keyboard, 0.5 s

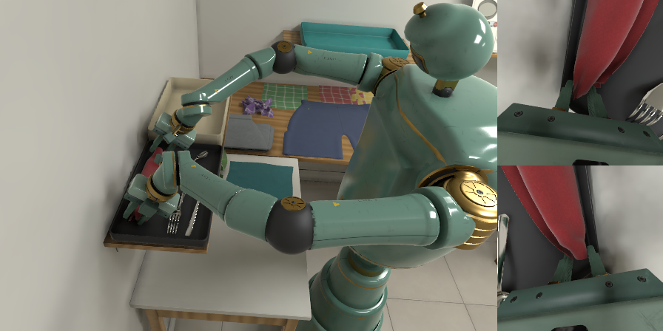R -232 676 782, -57 82 3, -82 -58 3, 28. L -244 675 533, -57 82 3, 82 57 -4, 28. Base. Camera 1028, 4 68 73, 100 -5 0

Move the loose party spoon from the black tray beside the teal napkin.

R> r2 w17 L> a1 r1 s17
